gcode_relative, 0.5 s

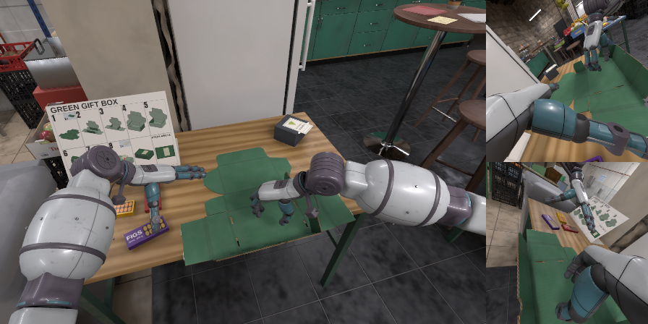R 665 1 846, 1 2 -100, 68 73 2, 56, tips 22 20 153, 30 96 154, 6 96 154. L 793 291 883, 4 -9 -99, -39 92 -10, 119, tips 116 26 110, 38 -179 117, 6 -188 127. Base. Camera 243 205 1505, 71 -20 -68, -28 -96 -1

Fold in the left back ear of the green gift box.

T1 G91 G1 X-18.1 Y2.3 Z-41.0 A0.0 B0.0 C0.0 S55.4
T2 G91 G1 X-1.3 Y29.9 Z-45.0 A-1.1 B-0.4 C-9.3 S119.0
T2 M100 (thumb) 18.5 -8.7 -19.7
T2 M100 (index) 0.3 3.0 2.0
